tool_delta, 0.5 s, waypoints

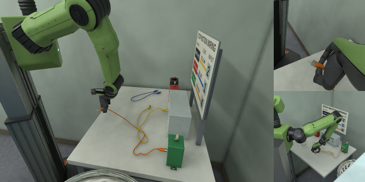R -181 430 639, -14 99 -5, -39 -1 92, 2, tips 18 34 106, 18 57 108, 7 44 63, -10 43 56. Base. Camera 1406, -1 45 89, 100 2 0

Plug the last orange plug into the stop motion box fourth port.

R503499493500500500498t500506497i502492495m500500500r500500500 B500500500
